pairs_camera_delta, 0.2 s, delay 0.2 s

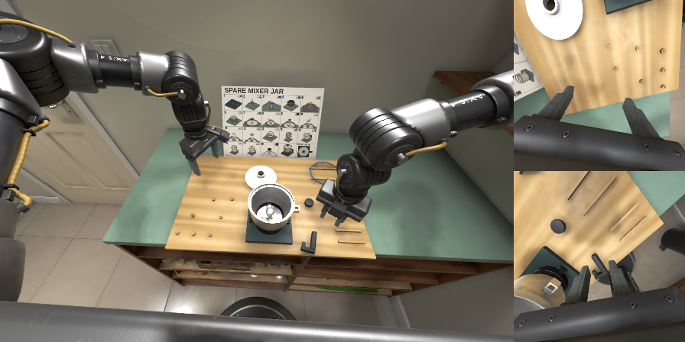R 210 132 531, 0 65 76, 82 44 -38, 32. L -168 -28 628, 0 65 76, -51 65 -56, 84. Base. Camera 622, 0 -65 -76

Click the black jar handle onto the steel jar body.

R: position x=-25 y=+42 z=+32 rotation rx=-0.1 ry=-12.4 rz=-14.0 | L: position x=-26 y=-4 z=+24 rotation rx=-0.2 ry=-17.5 rz=-20.0 | base forward=+0 left=+0 turn_left=+0.0
